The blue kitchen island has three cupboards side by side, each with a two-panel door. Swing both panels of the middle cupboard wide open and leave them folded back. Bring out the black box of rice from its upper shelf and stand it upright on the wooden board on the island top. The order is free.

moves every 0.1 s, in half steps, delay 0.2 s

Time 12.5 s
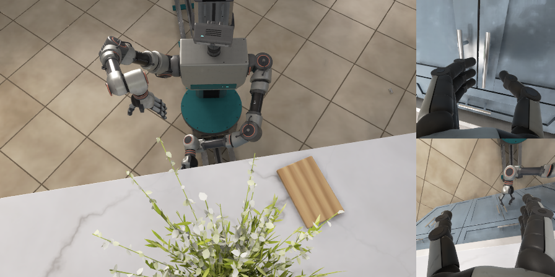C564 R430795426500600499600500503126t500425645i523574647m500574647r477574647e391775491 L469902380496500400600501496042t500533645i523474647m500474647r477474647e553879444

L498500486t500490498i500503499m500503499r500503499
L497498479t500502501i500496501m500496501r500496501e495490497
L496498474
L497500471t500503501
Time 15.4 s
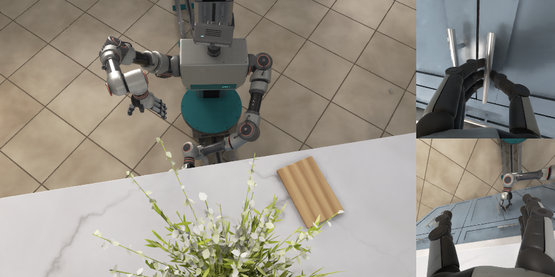C564 R430795426500600499600500503126t500425645i523574647m500574647r477574647e392775491 L468901368496500400600501496000t500512644i523495646m500495646r477495646e550877444

Lt500479487i500508496m500515493r500508496
Lt500482489i500503499r500503499
hold
L498500501500502500500i500501500m500518492
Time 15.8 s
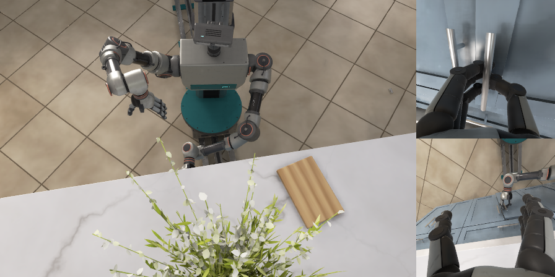C564 R430795426500600499600500503126t500425645i523574647m500574647r477574647e392775491 L468901368496500400600501496000t500503640i523507639m500492646r477507639e550877444

L498500507500506500500t500482489r500501500
L497500515500512500500
L497500521499512498500i500501500m500519492e520490493
L500500524500510500500i500502500r500502500
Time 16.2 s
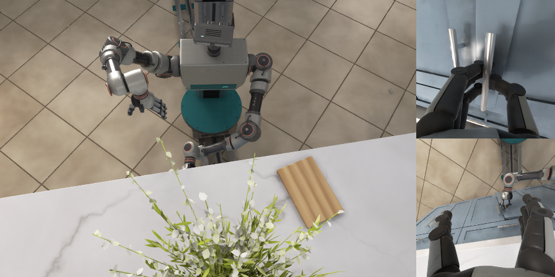C564 R430795426500600499600500503126t500425645i523574647m500574647r477574647e392775491 L468901369493500400600501493000t500502640i523508639m500492646r477508639e551877443

L499500527500508500500
L499500530498508501500t500482488
L500500531500510500500i500501500m500521491
L503500534500512500500r500501500
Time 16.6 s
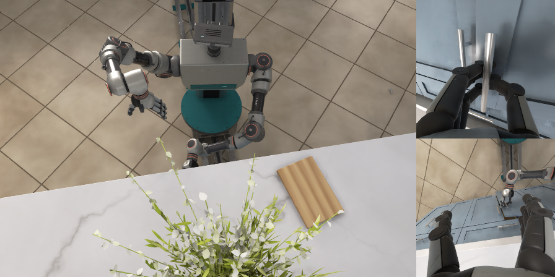C564 R430795426500600499600500503126t500425645i523574647m500574647r477574647e392775491 L468901374486500401599501486000t500502640i523509640m500491647r477509640e556875442

L504500539500512500500i500501500e527490495
L505500540500514500500
L508500540500514500500t500482488
L511500543500514500500
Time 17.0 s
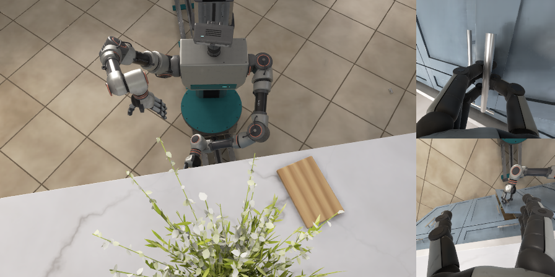C564 R430795426500600499600500503126t500425645i523574647m500574647r477574647e392775491 L469901383476500403597501476000t500501640i523510640m500491647r477510640e562874441

L512500545498514501500
L512500545498516501500i500501499r500501499e533490498
L515500545500516500500
L518500545499516498500
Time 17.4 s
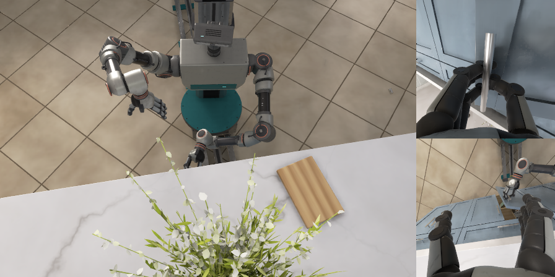C564 R430795426500600499600500503126t500425645i523574647m500574647r477574647e392775492 L470901391466500406594501466000t500501640i523510640m500491647r477510640e569874441

L521500546500516500500m500522491
L522500544500516500500r500501500e538488502
L522500541500516500500
L524500540500516500500
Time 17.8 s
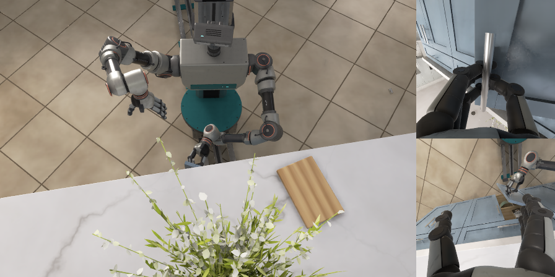C564 R430795426500600499600500503126t500425645i523574647m500574647r477574647e391775492 L474901403453500412588501453000t500501640i523510639m500491647r477510639e578872441

L525500539500514500500r500502499
L526500536500514500500t500483489i500502499e545504509
L526500533500514500500r500503498e550514515
L527500532500512500500
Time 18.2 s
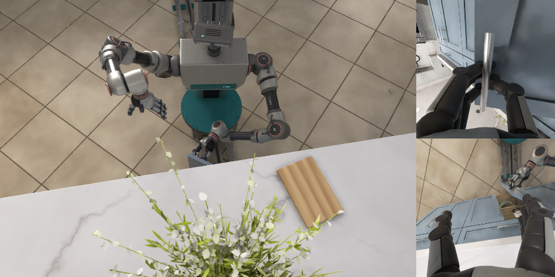C564 R430795426500600499600500503126t500425645i523574647m500574647r477574647e391775492 L479901412442500418582501442000t500500640i523510640m500491648r477509640e587869442

L526500530500512500500e547512521
L525500526500510500500i500503499m500523490e549520524
L522500523498510501500
L521500519498508501500t500482489
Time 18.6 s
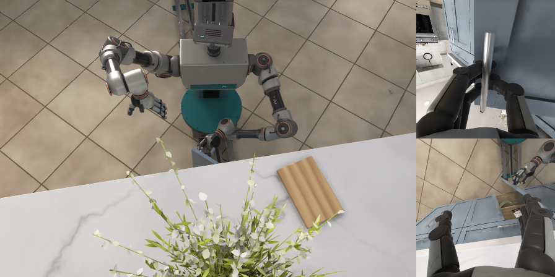C564 R430795426500600499600500503126t500425645i523574647m500574647r477574647e392775491 L484901419435500424576501435000t500500640i523509640m500491648r477510640e598871446

L520500517499506498500
L517500514499504498500t500482488
L515502511500504500500i500504498e523504512
L512502508500504500500m500524489r500504498
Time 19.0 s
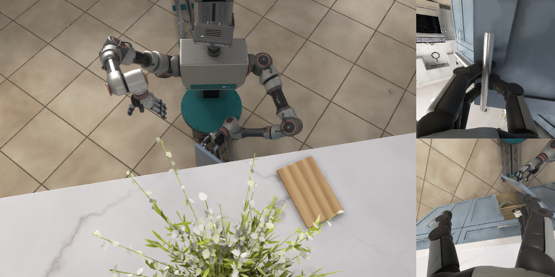C564 R430795426500600499600500503126t500425645i523574647m500574647r477574647e392775491 L488901424430500429571501430000t500500641i523509641m500490648r477509640e606872449

L508502503
Li500505497
Le503510503
hold
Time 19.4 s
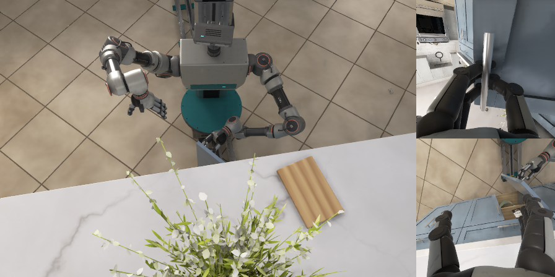C564 R430795426500600499600500503126t500425645i523574647m500574647r477574647e392775491 L490901426427500431569500427000t500500641i523509641m500490648r477509640e609872451

hold
L508500506501500502500
L516500515501504502500
L521498519500506500500
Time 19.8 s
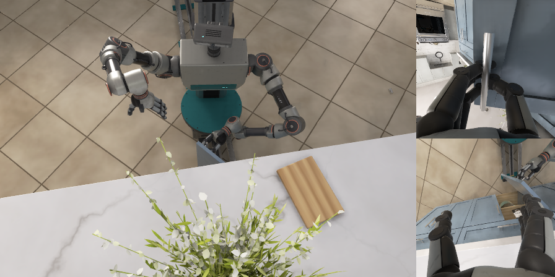C564 R430795426500600499600500503126t500425645i523574647m500574647r477574647e392775491 L490901426428500431569500428000t500500641i523509641m500490648r477509640e610873451

L523498517500506500500e534500521
L525498520500508500500e543510532
L529498522500508500500
L534498524500508500500
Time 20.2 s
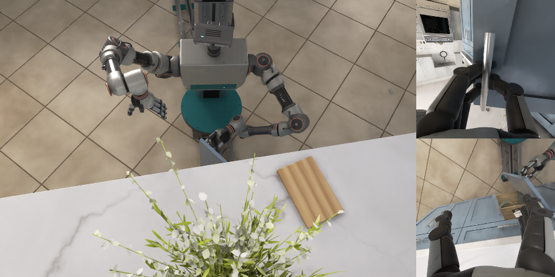C564 R430795426500600499600500503126t500425645i523574647m500574647r477574647e392775491 L495901431424500435565501424000t500500641i523510640m500490648r477509640e616873454

L534498524500508500500
L536500524500510500500e547494539
L539500524500510500500e553500549
L541500523500510500500
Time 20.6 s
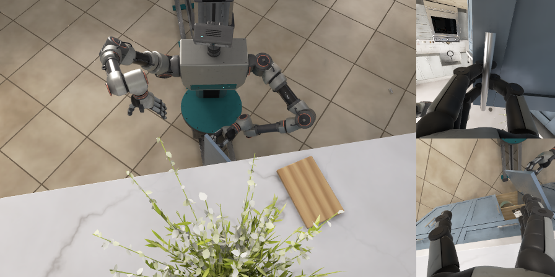C564 R430795426500600499600500503126t500425645i523574647m500574647r477574647e392775491 L502901436419500441558501419000t500501641i523510640m500491648r477510640e626872461

L542498522500510500500
L543500519500510500500
L541500517500510500500
L540500516500508500500
